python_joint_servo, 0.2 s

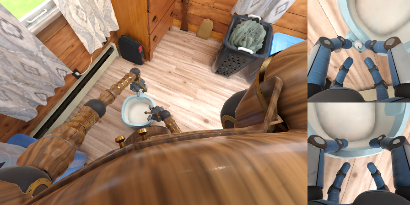R joints -2 -27 -8 100 2 -47 74, 409 -128 216, 43 15 -89, 38 -92 3, 76, tips 0 -48 179, 48 0 179, 0 48 179, -48 0 179. L joints 1 39 -68 50 38 -72 28, 651 -59 261, 0 0 -100, -94 34 0, 49, tips 0 33 179, 36 0 179, 0 -35 179, -36 0 179. Torso joints 66. Camera 88 -19 1285, 36 -12 -92, -32 -95 0
right.servo_j([-0.026, -0.479, -0.146, 1.752, 0.027, -0.814, 1.299])
right.gripper.move(0.076)
right.move_thumb(0.000, -0.048, 0.179)
right.move_index(0.048, 0.000, 0.179)
right.move_middle(0.000, 0.048, 0.179)
right.move_ring(-0.048, 0.000, 0.179)
left.servo_j([0.014, 0.681, -1.182, 0.877, 0.660, -1.252, 0.486])
left.gripper.move(0.049)
left.move_thumb(0.000, 0.033, 0.179)
left.move_index(0.036, 0.000, 0.179)
left.move_middle(0.000, -0.035, 0.179)
left.move_ring(-0.036, 0.000, 0.179)
torso.move(0.066)

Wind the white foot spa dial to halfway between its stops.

right.servo_j([-0.023, -0.451, -0.145, 1.663, 0.036, -0.751, 1.291])
right.gripper.move(0.070)
right.move_thumb(0.000, -0.047, 0.179)
right.move_index(0.046, 0.000, 0.179)
right.move_middle(0.000, 0.046, 0.179)
right.move_ring(-0.046, 0.000, 0.179)
left.servo_j([-0.030, 0.687, -1.164, 0.796, 0.676, -1.201, 0.464])
left.gripper.move(0.042)
left.move_thumb(0.000, 0.030, 0.179)
left.move_index(0.031, 0.000, 0.179)
left.move_middle(0.000, -0.030, 0.179)
left.move_ring(-0.031, 0.000, 0.179)
